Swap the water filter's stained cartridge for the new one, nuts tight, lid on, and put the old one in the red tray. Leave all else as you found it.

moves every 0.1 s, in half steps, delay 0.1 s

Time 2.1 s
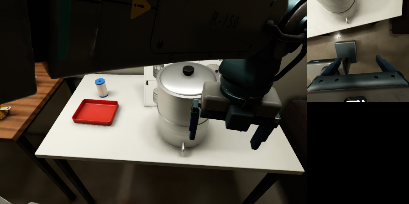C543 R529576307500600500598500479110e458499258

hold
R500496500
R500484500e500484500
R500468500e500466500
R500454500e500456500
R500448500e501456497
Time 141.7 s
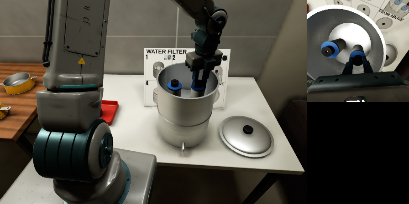C543 R535601387499600500599501515028e469493357

R499498503499598498500
R499498503500596500500
R501498502500596500500e475522531
R501498502500598500500
R499498503500598500500
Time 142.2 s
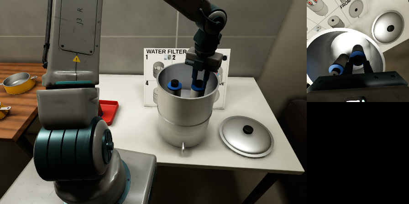C543 R535601387499600500573500431028e462498364

R499500503500598500500e474530533
R500500500500598500500
R500500500500596500500
R500500500500596500500e478534532
R500500500500598500500
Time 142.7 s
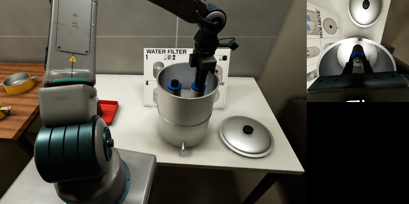C543 R535601387500600501491500400028e456506372

R500500500500598500500
R500498500498598501500e482538530
R500498500498598501500
R500500500500596500500
R500500500500596500500e486540526
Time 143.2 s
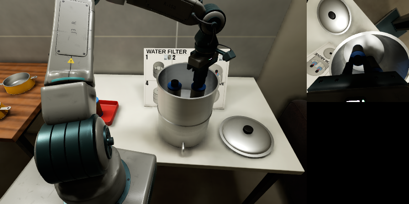C543 R535601387500600501416500445028e452515380

R500500500500594500500
R500500500498578501500
R500500500498556501500
R500500500500530500500
hold
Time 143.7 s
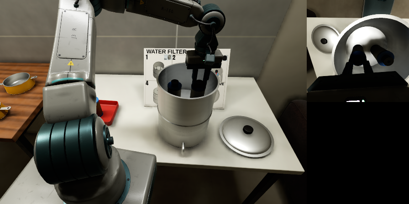C543 R535601387500600500400500503028e450522384

R500500500500502500500
hold
hold
R500500500500512500500e496512505
R500500500500526500500
R500500500500540500500
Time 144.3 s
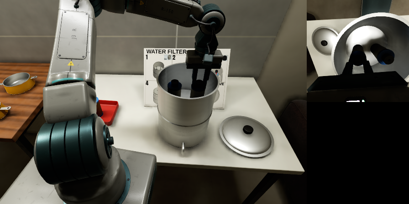C543 R535601387500600500401500510028e449524384

R500500500500550500500
R501500502500546500500
R499500503500534500500
R499500503500518500500
hold
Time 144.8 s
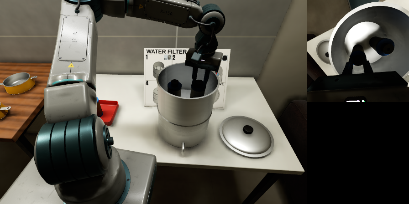C543 R535601387500600500411500545028e449527386

hold
R501500502500512500500e497512507
R500500500500526500500
R500500500500540500500
R500500500500550500500
